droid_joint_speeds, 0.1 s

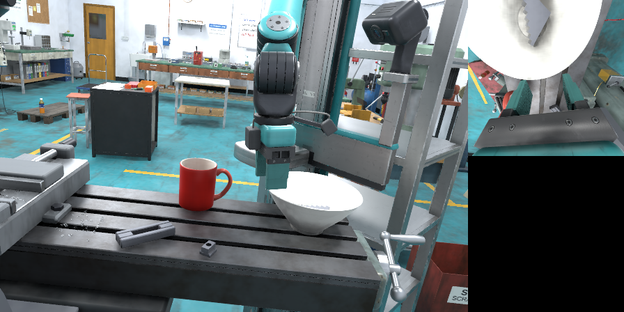R joints -38 18 114 -7 49 73, 528 159 1187, -7 4 -100, 50 86 0, 55. Torso joints 835. Camera 1008 551 1417, -66 -68 -31, -74 67 9

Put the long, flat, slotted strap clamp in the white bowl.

[0.44, 0.24, -0.41, 0.09, 0.18, -0.96, 0.41, 0.000]
